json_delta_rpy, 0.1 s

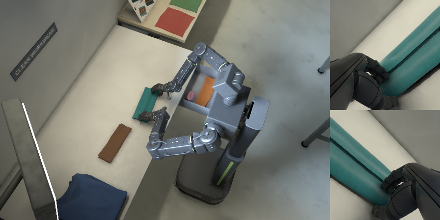R 536 -166 817, 20 0 -98, 98 5 20, 33, tips 13 17 104, 18 63 105, 4 62 105, -11 63 102, -23 65 92. L 526 46 817, 20 1 -98, -98 -4 -20, 34, tips 12 -16 105, 17 -62 105, 3 -63 105, -11 -63 103, -23 -65 92. Base. Camera 85 891 2641, 16 -46 -87, -92 -39 3

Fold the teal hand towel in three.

{"right": {"grip": 0.35, "thumb": {"thumb_x": 0.0, "thumb_y": 2.5, "thumb_z": -0.1}, "index": {"index_x": 0.0, "index_y": -2.6, "index_z": 0.0}, "middle": {"middle_x": 0.0, "middle_y": -2.5, "middle_z": 0.0}, "ring": {"ring_x": 0.0, "ring_y": -2.4, "ring_z": 0.0}, "little": {"little_x": 0.0, "little_y": -1.9, "little_z": 0.0}}, "left": {"grip": 0.34, "thumb": {"thumb_x": -0.1, "thumb_y": -2.7, "thumb_z": -0.1}, "index": {"index_x": 0.0, "index_y": 2.6, "index_z": 0.0}, "middle": {"middle_x": 0.0, "middle_y": 2.3, "middle_z": -0.1}, "ring": {"ring_x": 0.0, "ring_y": 2.9, "ring_z": 0.0}, "little": {"little_x": 0.0, "little_y": 2.4, "little_z": 0.0}}}
